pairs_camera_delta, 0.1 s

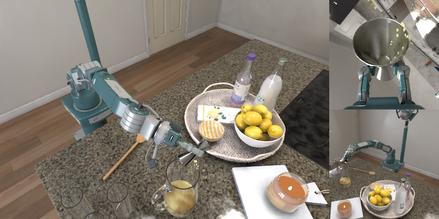R 94 117 575, 88 46 -11, 9 6 99, 21. Base. Camera 776, -1 -72 -70

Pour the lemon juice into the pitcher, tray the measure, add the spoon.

position x=+0 y=+0 z=+0 rotation rx=-9.7 ry=-5.2 rz=+1.1 grip=-6 | base forward=+0 left=+0 turn_left=+0.0
